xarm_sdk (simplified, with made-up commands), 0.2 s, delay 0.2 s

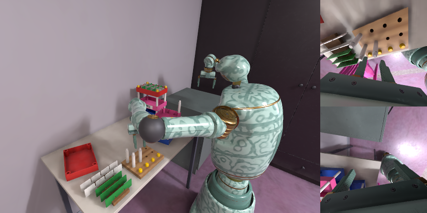R 398 -384 303, 0 0 -100, -94 -34 0, 110. L 444 374 139, -24 18 -95, -59 -81 -1, 36. Base. Camera -13 863 679, 52 -75 -42, -81 -58 4
right.set_servo_cartesian([398.2, -383.8, 302.6, 179.9, 0.3, -69.9])
right.set_gripper_position(850)
left.set_servo_cartesian([443.7, 373.8, 139.2, -179.6, 17.3, -35.7])
left.set_gripper_position(276)
base.move(0.0, 0.0, 0.0)

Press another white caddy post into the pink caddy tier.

right.set_servo_cartesian([398.3, -383.8, 302.5, 179.9, 0.3, -69.9])
left.set_servo_cartesian([444.5, 373.8, 88.0, -180.1, 17.0, -35.8])
